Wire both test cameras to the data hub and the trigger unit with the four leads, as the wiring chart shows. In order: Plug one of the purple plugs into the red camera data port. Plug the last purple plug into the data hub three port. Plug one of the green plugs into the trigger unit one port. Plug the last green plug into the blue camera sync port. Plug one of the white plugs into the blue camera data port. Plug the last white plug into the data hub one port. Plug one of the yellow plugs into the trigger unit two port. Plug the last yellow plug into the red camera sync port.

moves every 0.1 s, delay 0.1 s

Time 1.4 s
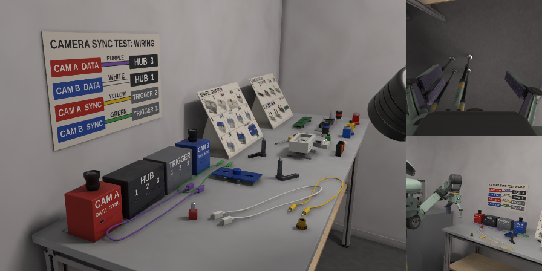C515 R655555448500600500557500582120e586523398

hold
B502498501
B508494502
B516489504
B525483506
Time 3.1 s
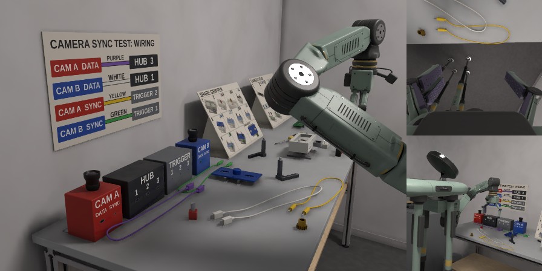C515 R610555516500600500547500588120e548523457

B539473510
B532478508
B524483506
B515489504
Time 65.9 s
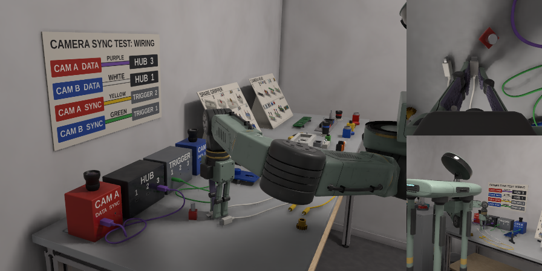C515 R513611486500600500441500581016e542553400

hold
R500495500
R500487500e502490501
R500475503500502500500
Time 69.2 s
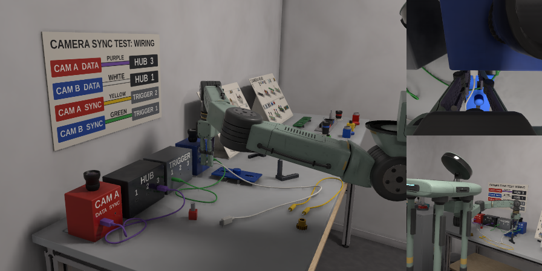C515 R507602564498600501545500589016e527553476

R493500503
R492500503
R492500503
hold
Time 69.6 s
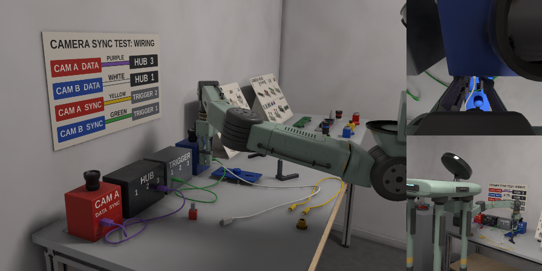C515 R506602565499600501545500589016e527553478

hold
R497500500501499501515
R499500499501499501512
hold
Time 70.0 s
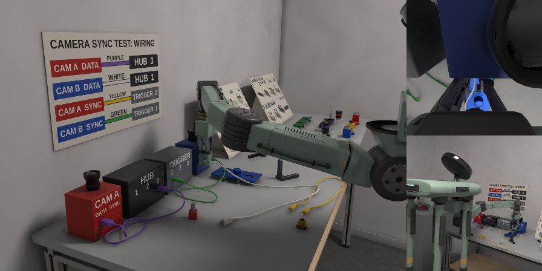C515 R505602565499600501545499589018e527553477

R501498499500500501500
R503490499
R504481497
R506470491500497500500e502484493
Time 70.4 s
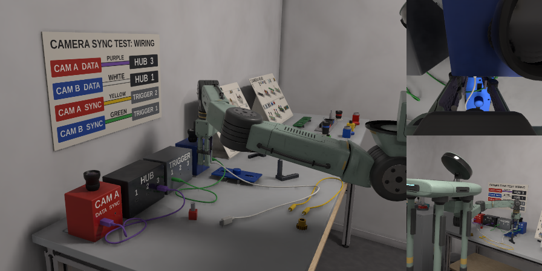C515 R506599565498600501545500589028e527551477

R508465481500493500500e502477483
R509470464500486499500
R509480447499480499500
R508491438499477499500
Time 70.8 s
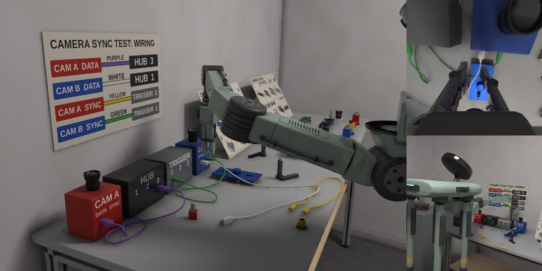C515 R510586553498600501531499595028e527543463

R508497433499476499500e501493433
R508500432500476498500e506493433
R509501432500476498500e511495434
R509501433499476498500e516497436
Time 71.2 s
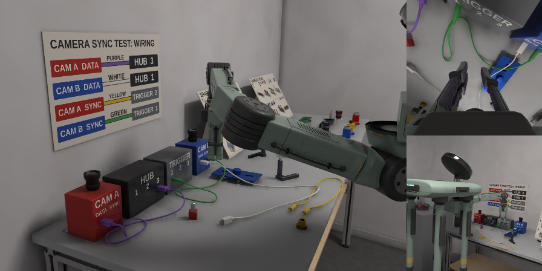C515 R514585525498600501496499600028e529541434

R508500433499476498500e521498438
R508500433499476498500e526499439
R508502433500476498500e532501439
R508507435500477498500
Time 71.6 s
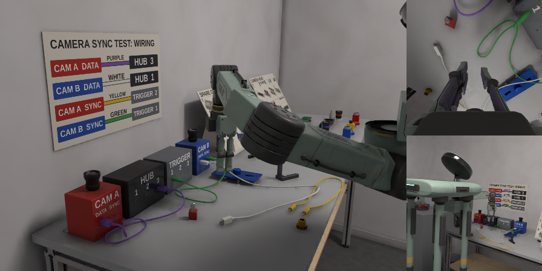C515 R518585497499600501462499593028e541540407

R507514442499480499500
R505525459499487499500
R503533477
R501531491e504513490
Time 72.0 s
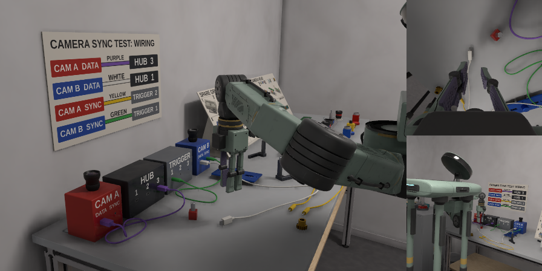C515 R521592476500600501441499581028e551547391

R500522497
R500511499
hold
hold
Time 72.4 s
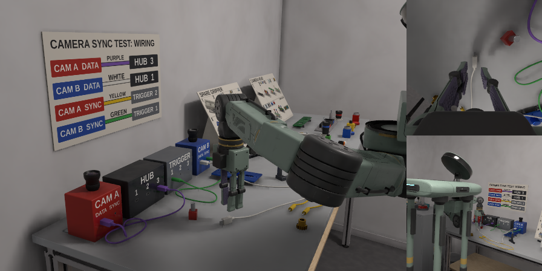C515 R521600475500600500441500581028e552549390

hold
R500507501500500500484
R499513503
R498515503
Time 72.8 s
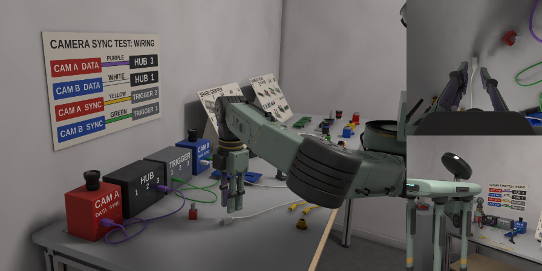C515 R520603475500600500441500581020e551550390

R499513502
R500508501
hold
hold
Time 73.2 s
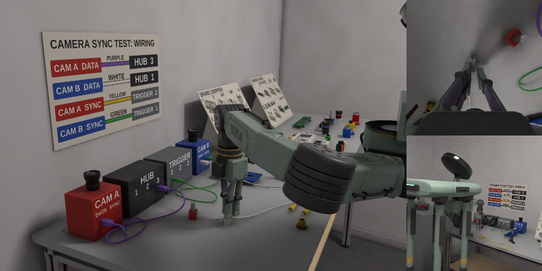C515 R520607476500600500441500581012e550552391

R500499500500500500497
hold
R499500500
hold
R500501500
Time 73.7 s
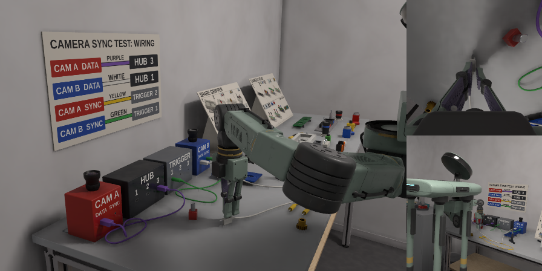C515 R520606476500600500441500581008e550552391

R500503500
R501505499
R502504497498500499500
R504501494497500498500
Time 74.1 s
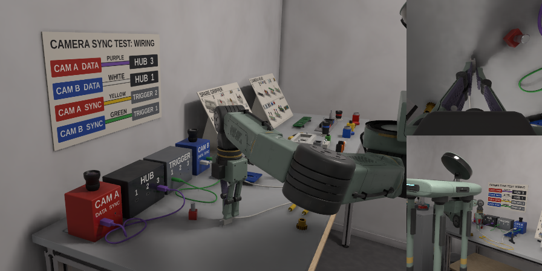C515 R520608475500600500441500581008e550552391

R505502493496500497500
R505503492496500497500
R505503493496500497500
R505503493496500497500
